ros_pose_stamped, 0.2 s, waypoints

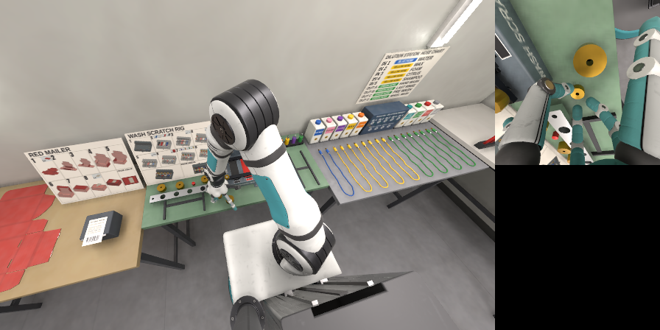R 420 222 29, 8 7 -99, -29 96 4, 30, tips 0 -23 146, 113 -37 129, 14 19 146, -14 19 146, -112 -36 130. Base. Head -14 54. Camera 12 170 837, 56 -15 -81, -25 -97 0
pose: {position: {x: 0.4201, y: 0.2219, z: 0.0294}, orientation: {x: -0.145, y: 0.988, z: 0.028, w: 0.044}}
gripper: {position: 0.0303}
thumb: {thumb_x: 0.0000, thumb_y: -0.0230, thumb_z: 0.1462}
index: {index_x: 0.1128, index_y: -0.0367, index_z: 0.1292}
middle: {middle_x: 0.0137, middle_y: 0.0188, middle_z: 0.1465}
ring: {ring_x: -0.0138, ring_y: 0.0187, ring_z: 0.1464}
little: {little_x: -0.1121, little_y: -0.0365, little_z: 0.1299}
base: {forward: 0.0000, left: 0.0000, turn_left: 0.000}
head: {pan: -0.250, tilt: 0.950}

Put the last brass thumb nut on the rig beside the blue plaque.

pose: {position: {x: 0.4200, y: 0.2205, z: 0.0261}, orientation: {x: -0.142, y: 0.988, z: 0.029, w: 0.048}}
gripper: {position: 0.0306}
thumb: {thumb_x: 0.0000, thumb_y: -0.0231, thumb_z: 0.1462}
index: {index_x: 0.1130, index_y: -0.0369, index_z: 0.1289}
middle: {middle_x: 0.0134, middle_y: 0.0185, middle_z: 0.1469}
ring: {ring_x: -0.0134, ring_y: 0.0185, ring_z: 0.1470}
little: {little_x: -0.1138, little_y: -0.0369, little_z: 0.1281}
